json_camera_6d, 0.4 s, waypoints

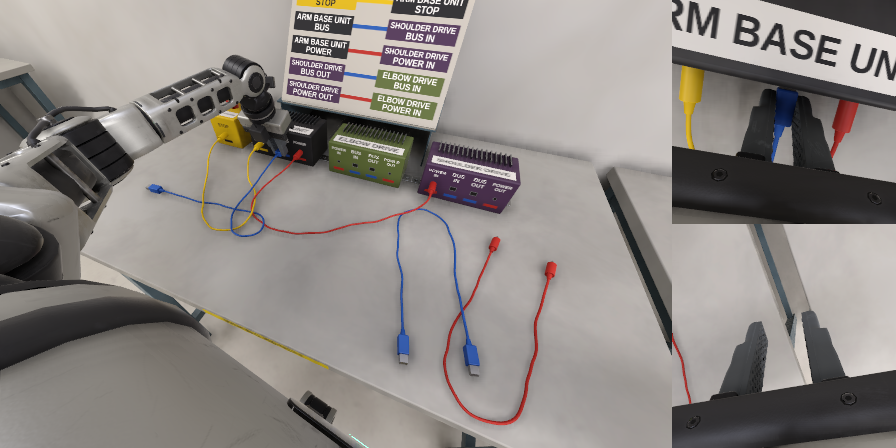R 510 131 223, 17 40 90, 87 37 -33, 30. L -148 -195 678, 12 40 91, 93 28 -25, 15. Base. Head 30 49. Camera 427, 0 -66 -75
{"right": {"position": [0.510, 0.131, 0.223], "rotation": [0.468, -0.837, 0.284, 0.868, 0.374, -0.328], "gripper": 0.030}, "left": {"position": [-0.148, -0.195, 0.678], "rotation": [0.358, -0.873, 0.331, 0.926, 0.285, -0.249], "gripper": 0.015}, "base": [0.000, 0.000, 0.000], "head": [0.521, 0.851]}

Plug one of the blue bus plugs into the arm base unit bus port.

{"right": {"position": [0.511, 0.131, 0.224], "rotation": [0.468, -0.836, 0.286, 0.868, 0.374, -0.328], "gripper": 0.030}, "left": {"position": [-0.143, -0.204, 0.686], "rotation": [0.352, -0.880, 0.318, 0.927, 0.282, -0.248], "gripper": 0.000}, "base": [0.000, 0.000, -0.001], "head": [0.520, 0.851]}
